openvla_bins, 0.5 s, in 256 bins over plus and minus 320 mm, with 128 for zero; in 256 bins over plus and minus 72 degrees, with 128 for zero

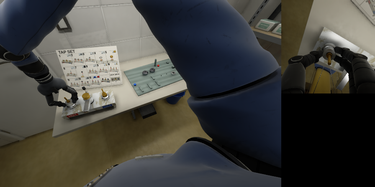R -442 51 588, 0 65 76, 72 -53 45, 31, tips 0 -26 176, 15 27 178, -15 27 178. Base. Camera 589, 0 -64 -77

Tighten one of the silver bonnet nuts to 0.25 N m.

128 127 129 128 192 204 26 128 128 128 128 128 128 128 128 128 128 128 128
